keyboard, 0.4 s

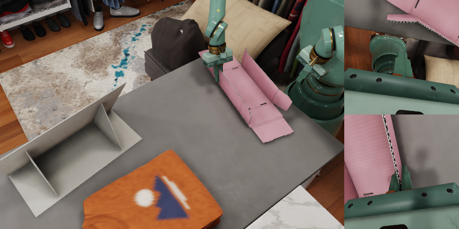R 188 897 908, 13 95 -28, -92 1 -38, 2. L 477 812 822, -12 98 17, -56 -21 80, 0. Base. Camera 925, 0 78 62, 100 0 0

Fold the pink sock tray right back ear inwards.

R> a11 f3 s12 q9 x2
